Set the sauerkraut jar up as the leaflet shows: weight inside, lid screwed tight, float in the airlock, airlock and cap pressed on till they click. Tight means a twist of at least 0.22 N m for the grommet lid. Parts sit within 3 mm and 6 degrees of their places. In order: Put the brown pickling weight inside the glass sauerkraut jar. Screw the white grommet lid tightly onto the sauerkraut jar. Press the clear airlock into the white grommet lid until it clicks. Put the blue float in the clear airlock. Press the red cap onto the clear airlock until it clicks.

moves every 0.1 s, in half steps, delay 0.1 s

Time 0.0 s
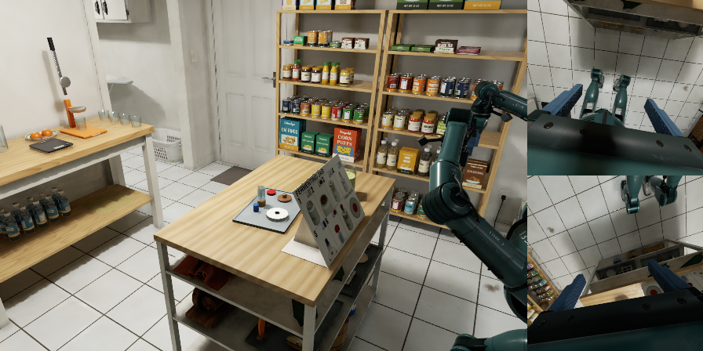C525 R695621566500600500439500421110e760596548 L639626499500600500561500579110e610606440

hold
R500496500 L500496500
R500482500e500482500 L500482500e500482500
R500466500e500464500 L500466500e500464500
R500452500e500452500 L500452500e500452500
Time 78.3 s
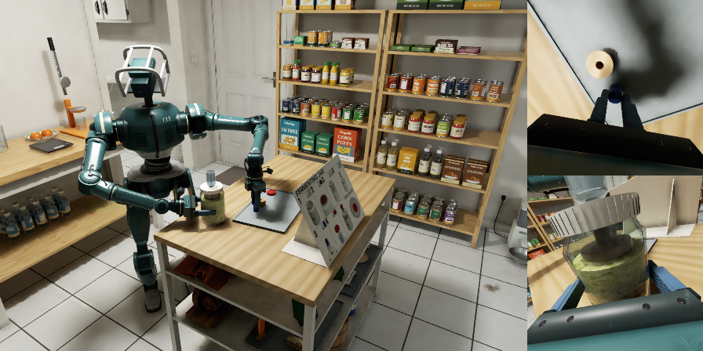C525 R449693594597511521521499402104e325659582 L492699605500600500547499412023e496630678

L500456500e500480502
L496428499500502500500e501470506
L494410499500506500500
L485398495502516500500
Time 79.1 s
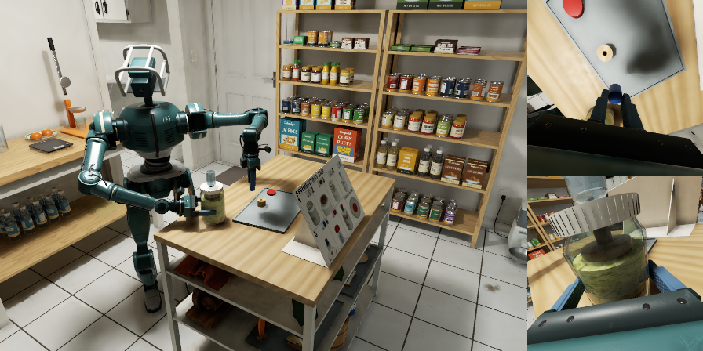C525 R449693594597511521521499402104e325658582 L486666603500600500525500403023e495618676

L440404485500562500500e483456467
L438404482500564500500
L434410481500564500500
L421428478500560500500
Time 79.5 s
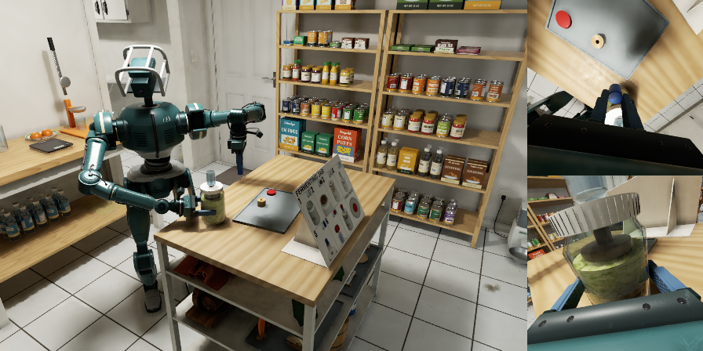C525 R449693594597511521521499402104e325659582 L473646600500600499480499402023e491609669

L407448475500558500500
L405478475502546500500
L413504479502534500500
L432516483500520502500e480494469
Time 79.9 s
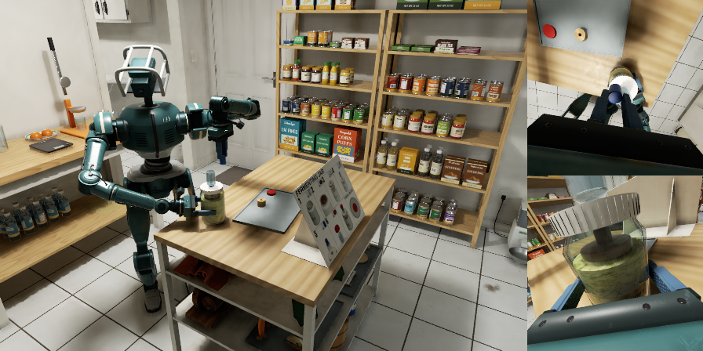C525 R449693594597511521521499402104e325659582 L455638595500600500445500416023e485605658

L454516488498512502500
L479508495
L492504498
L500500500
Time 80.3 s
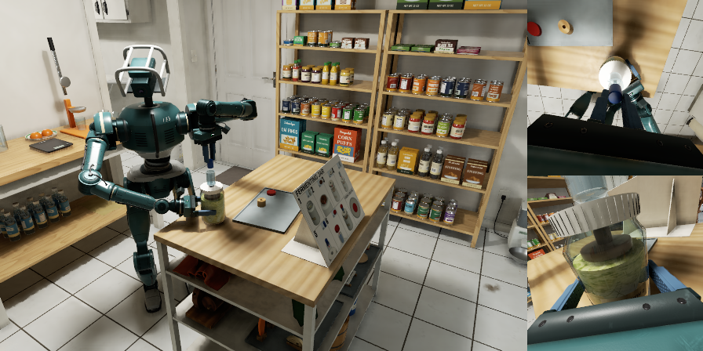C525 R449693594597511521521499402104e325659582 L446640593500600499439500421023e483605656

hold
L500504500
L500518500
L502536500502500498500
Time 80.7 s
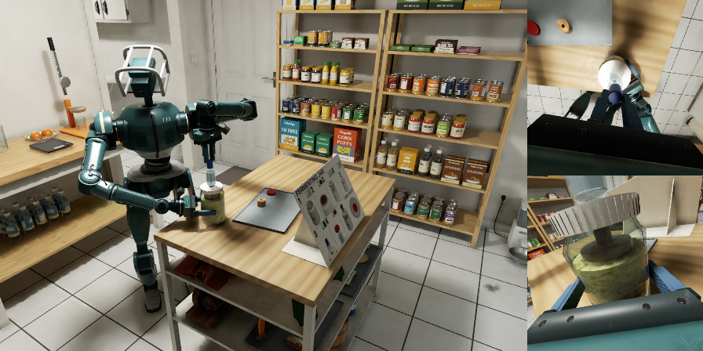C525 R449693594597511521521499402104e325659582 L446642593500600499439499421023e483605656

L502544500
L500542502
L500532502
L500522500
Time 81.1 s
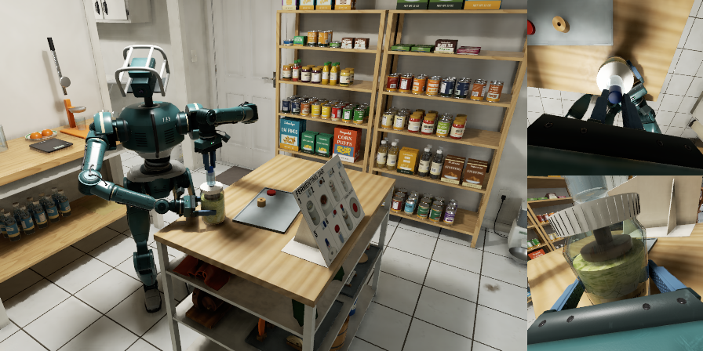C525 R449693594597511521521499402104e325659582 L447650593500600500439501421023e484609656

hold
L500502500500500500514
L500500502500500500512
hold
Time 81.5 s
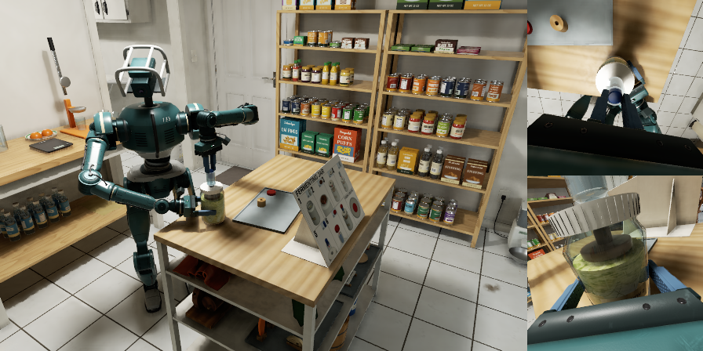C525 R449693594597511521521499402104e325659582 L447651593500600500439501421032e485610656

hold
hold
hold
L502480500
L507462506500496500505
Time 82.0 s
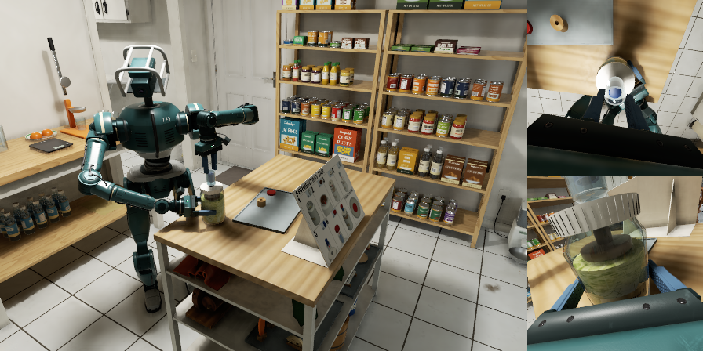C525 R449693594597511521521499402104e325659582 L447650593500600501439501421035e484609656

L528454523500484500500
L552462544500472500508
L569480560500462500500
L579502569500456500504
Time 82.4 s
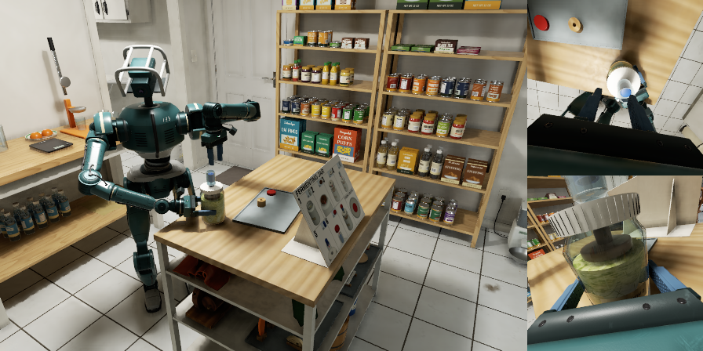C525 R449693594597511521521499402104e325659582 L456643601500600500454500411046e489608665

L581522569500452500500e537520592
L581534567500454500504e531524591
L576546564500456500500
L573556561500456500503
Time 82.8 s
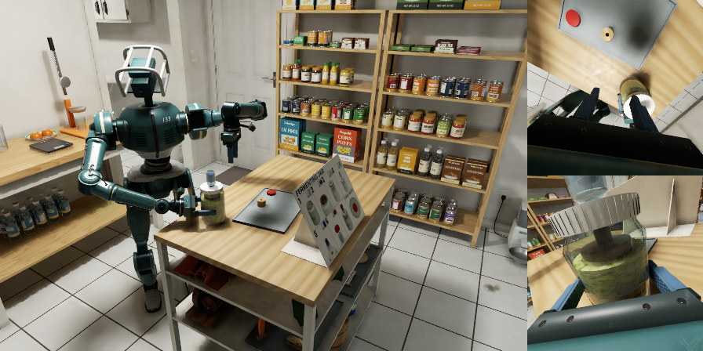C525 R449693594597511521521499402104e325659582 L471648613500600500482500402054e494611679

L569564560502458500500
L569566560502460498503
L567568558500460498500
L565568557500460498503
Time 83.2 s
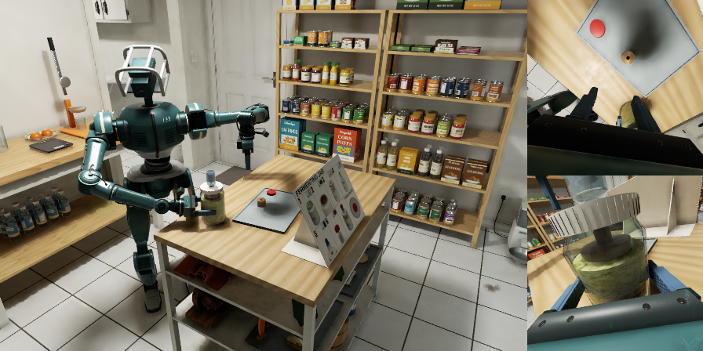C525 R449693594597511521521499402104e325658582 L487663627500600500516500401060e498622700

L565568557500460500500
L566568555500460500503
L566572555500462500500
L562574553500468498500
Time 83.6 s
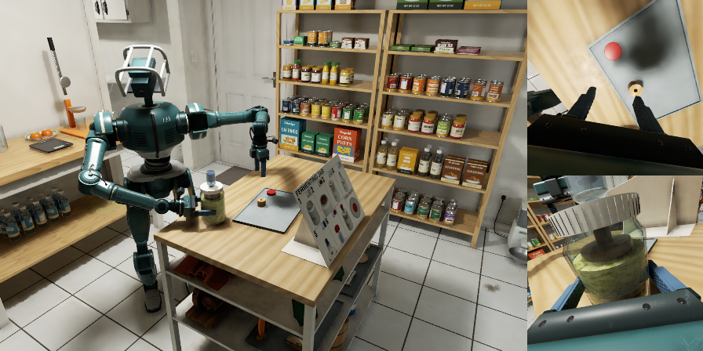C525 R449693594597511521521499402104e325658582 L500678638500600500543500410066e496627713

L551574546500476498500
L541570536500484500500
L529556525500492500500
L517538514
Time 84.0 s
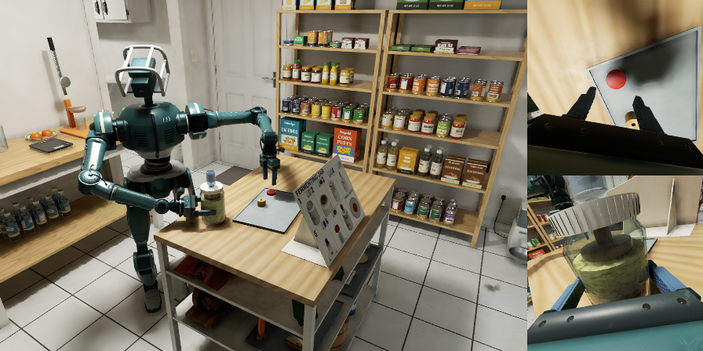C525 R449693594597511521521499402104e325658582 L510692646500600500554501416066e494629719

L507520508
hold
hold
hold
hold
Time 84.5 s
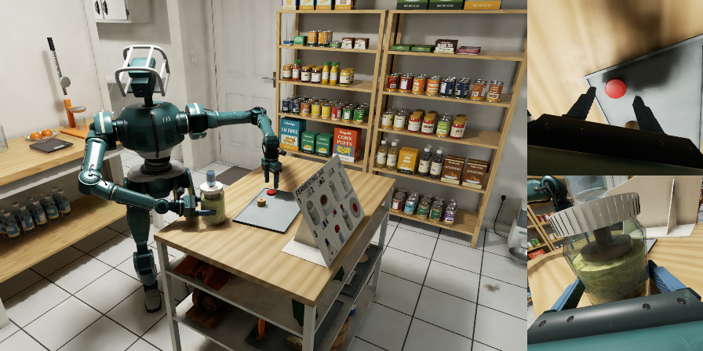C525 R449693594597511521521499402104e325658582 L510695647500600500554500416066e494629719

L500514498
L498530498500498500500
L498542498
L498542498
L500536498
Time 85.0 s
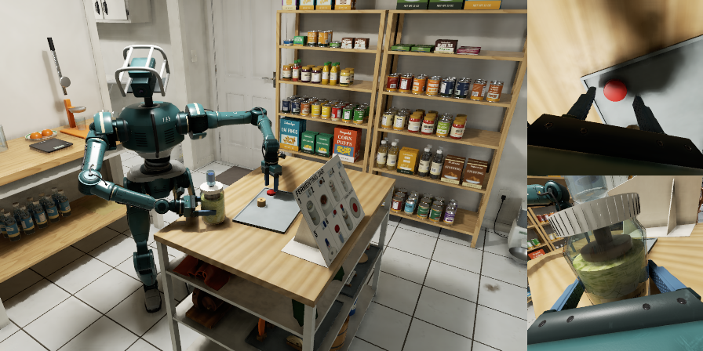C525 R449693594597511521521499402104e325658582 L510701647500600500555500416066e495630717

L500524500
L500512500
hold
hold
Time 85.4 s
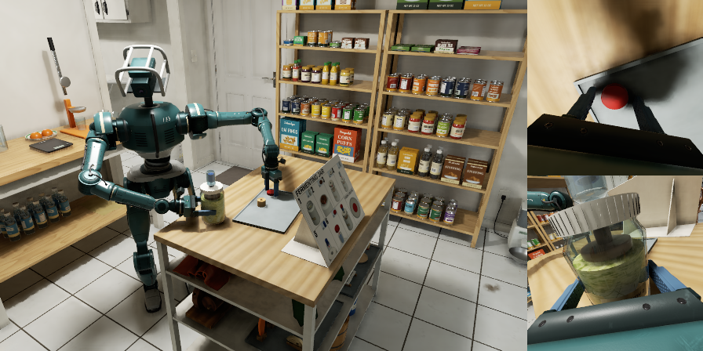C525 R449693594597511521521499402104e325658582 L510705646500600500555500416066e495630716

L500500502498500500460
L500500502498500500460
L500500502500500500460
L498500500500500500460
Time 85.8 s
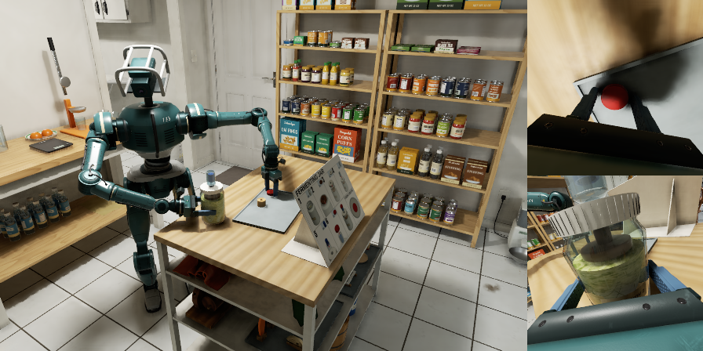C525 R449693594597511521521499402104e325658582 L510706647500600500555499417050e495630717

L498500500500500500460
L500500500500500500490
L500500500500500500490
L500500500500500500490
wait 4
L500478500
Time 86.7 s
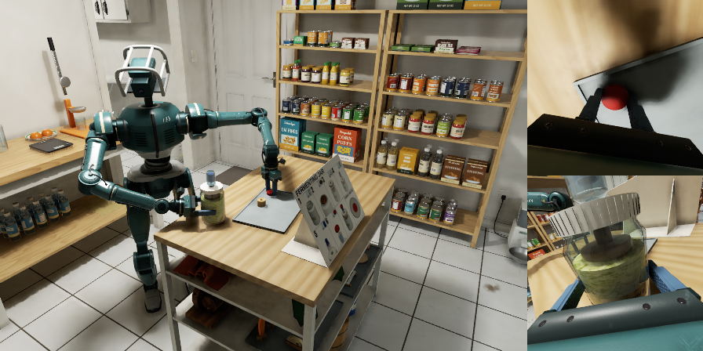C525 R449693594597511521521499402104e325658582 L510706646500600500555500417044e495630717

L500454500
L497426495500502500500
L492408492500506500500
L478398481500516500500
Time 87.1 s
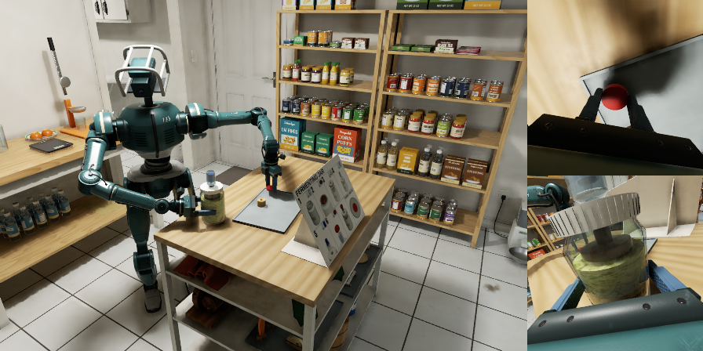C525 R449693594597511521521499402104e325658582 L510695646500600499554499416044e494629719

L462400469502526500500
L447410453502536500500
Re500502500 L435422443502542500500e512478445
L429430439500548500500e512472437
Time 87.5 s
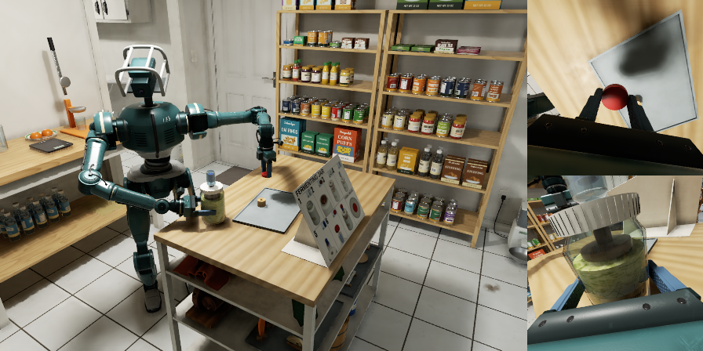C525 R449693594597511521521499402104e325659582 L501675639500600500536500407044e496626711

L427430439500548500500e509468432
L425432439500550502500e506468428
L426432437500550502500e501466420
L426432437500548500500e495460419
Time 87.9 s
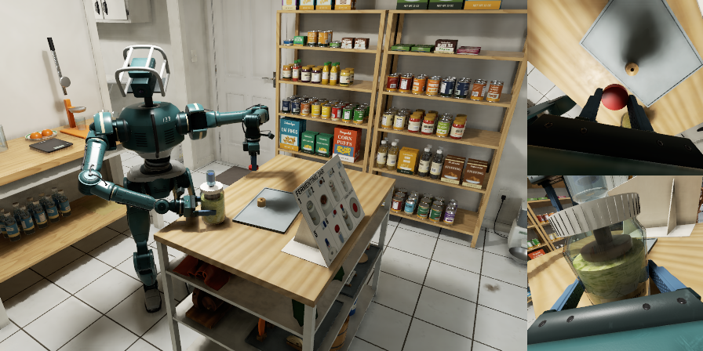C525 R449693594597511521521499402104e325659582 L486660626500600500501500400044e498619696

L428434437500548500500
L424440436500548500500
L420450433500546502500
L415468428500542500500
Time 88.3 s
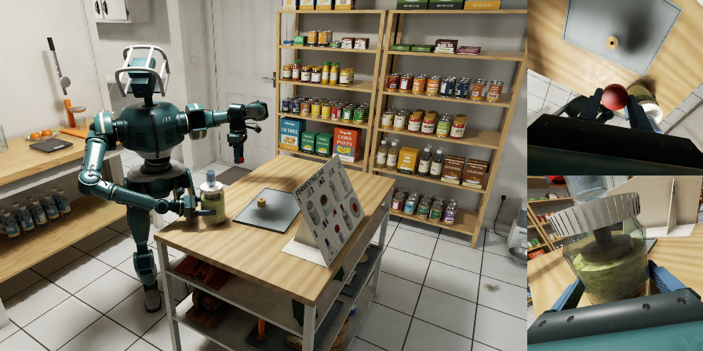C525 R449693594597511521521499402104e325659582 L471647613501600500467500406044e494611678

L414484426500538500500
L419506431500532500500e463482418
L429518441498524502500
L446520455498514502500
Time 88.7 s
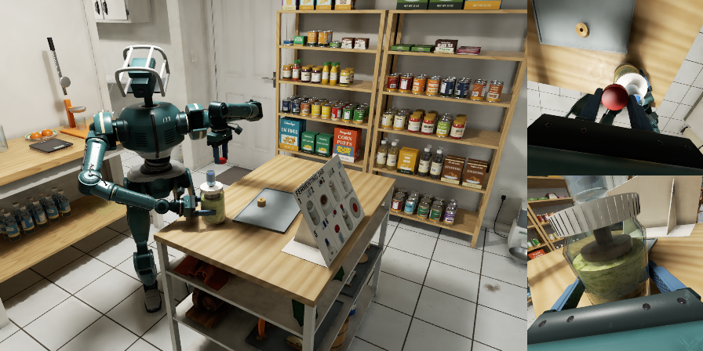C525 R449693594597511521521499402104e325659582 L454645598501600501444501417044e487608661

L462516469498508502500
L481508484500504500500
hold
hold
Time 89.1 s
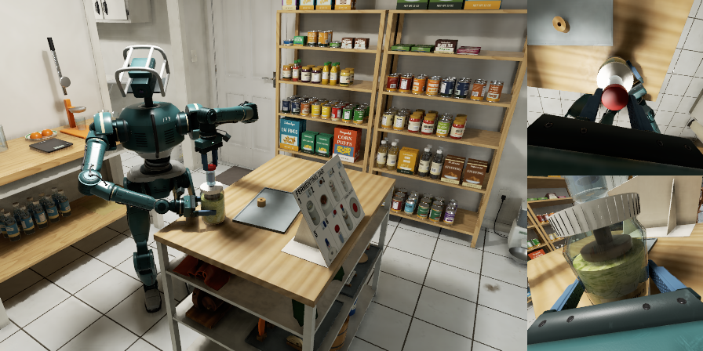C525 R449693594597511521521499402104e325659582 L447648592500600500439500421044e484608656

hold
hold
L500502500
L500508502
L497516503
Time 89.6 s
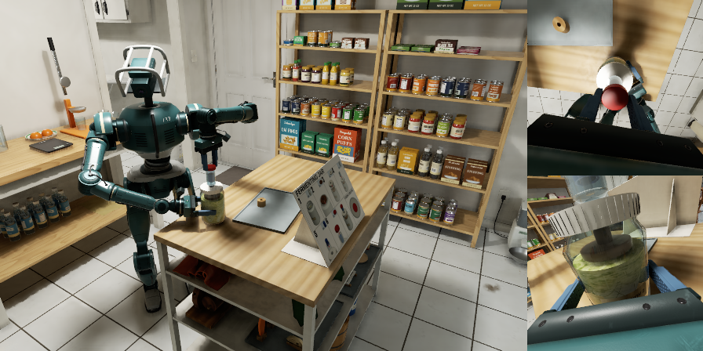C525 R449693594597511521521499402104e325659582 L447648592500600500439500421044e484608656

L498522502
L500524502
L500522502
L500516500
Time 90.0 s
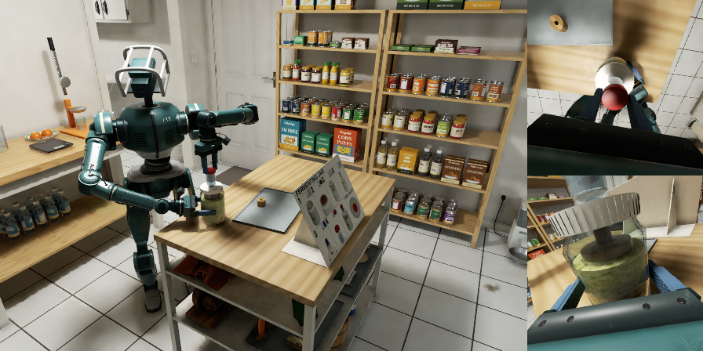C525 R449693594597511521521499402104e325659582 L447653593500600500439500421044e485610656

L500518500
hold
hold
hold
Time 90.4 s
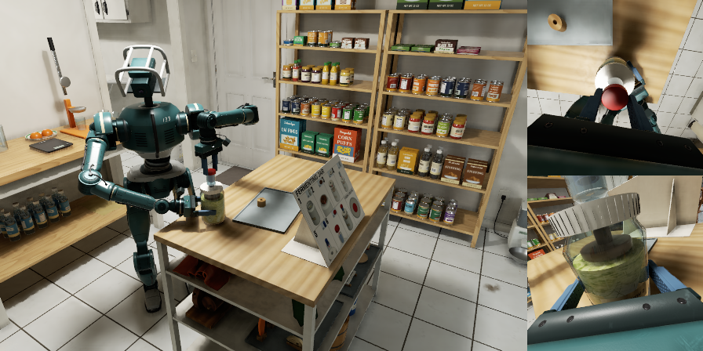C525 R449693594597511521521499402104e325659582 L447653593500600500439500420044e485610656

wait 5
L502512498500500500515
R500502500500500502514 L502508498500500500518
hold
R500502500
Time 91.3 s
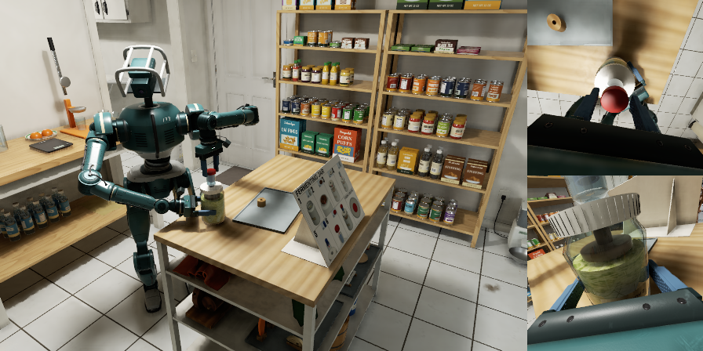C525 R449693594597512521521499402110e325658582 L447654593500600500439500420062e485611656

L500498500
L500496498
L500480498
R498500500 L502458502500500500507
R484498497 L510436512
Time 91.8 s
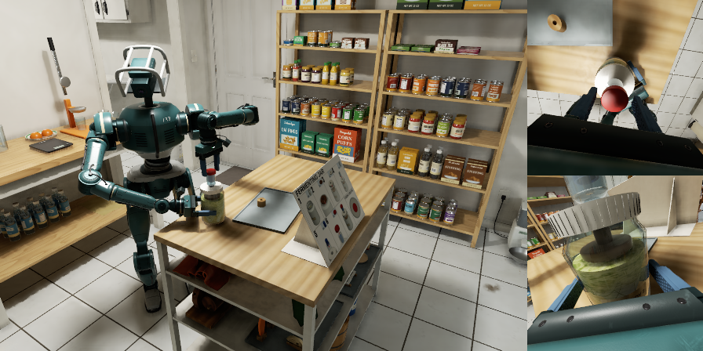C525 R449693594597512521521499402110e325658582 L447651592500600500439500420062e484609656

R469496493 L522426529500500500523
R455494490 L541440554
R447492488 L557462576502500500525e534488579
R437488486 L562478581e534496585
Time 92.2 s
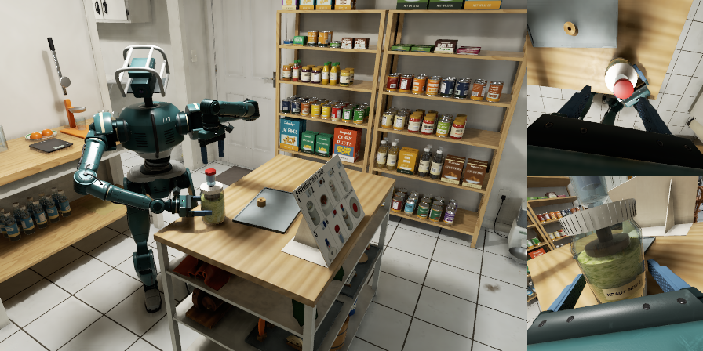C525 R442692593597512521521499402110e317656580 L453639601500600499439500420091e488606666

R429484486 L555482574500502500514e528504576
R428482484 L541488556e520508558
R434484485 L529492537e511500543
R447486488 L517496518
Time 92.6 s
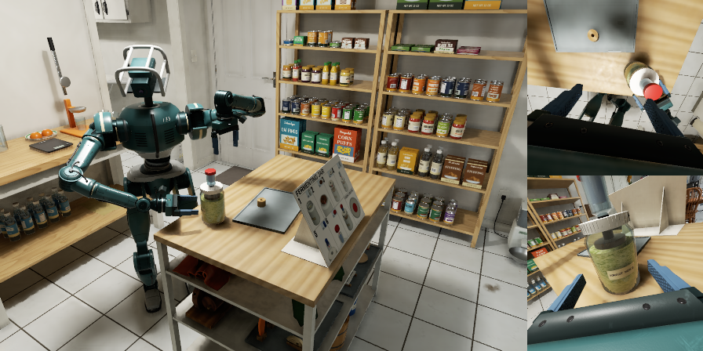C525 R428689590597512521521499402110e304651579 L463635614500600499439499421110e493606679

R462490494
R480494498 L500500500
hold
hold
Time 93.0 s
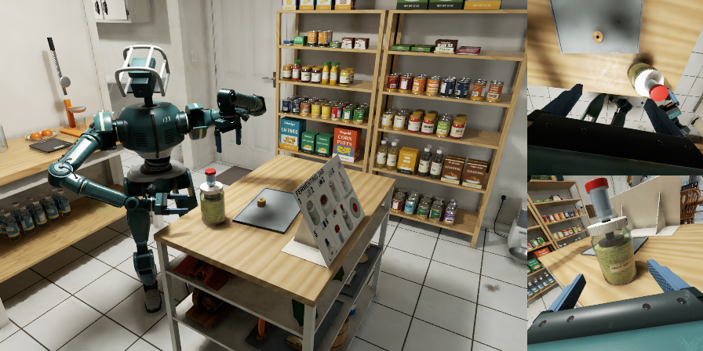C525 R421687588597512521521499402110e299648579 L465635616500600499439500421110e493606680

hold
hold
hold
hold
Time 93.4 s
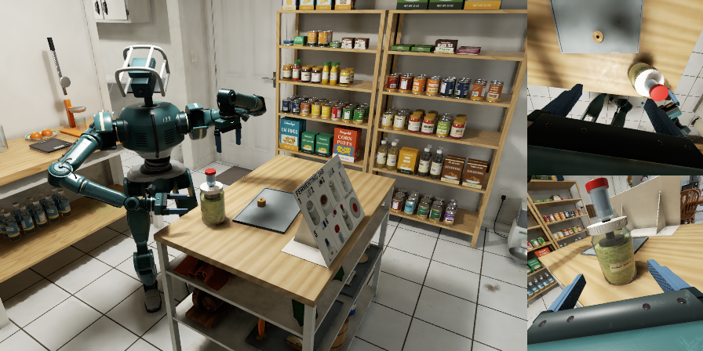C525 R421687588597512521521499402110e299648579 L465635616500600500439500421110e493606680

hold
hold
hold
hold
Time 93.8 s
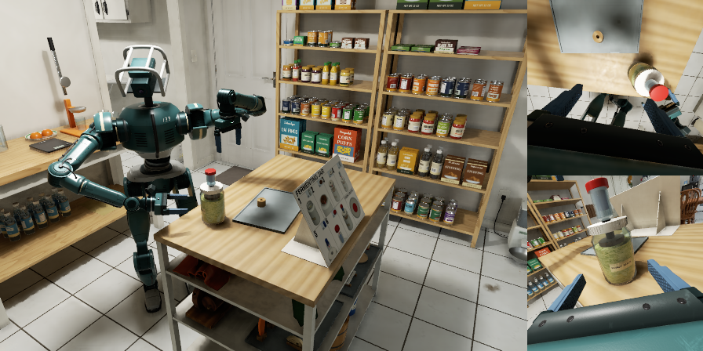C525 R421687588597512521521499402110e299648579 L465635616500600500439500421110e493606680

done
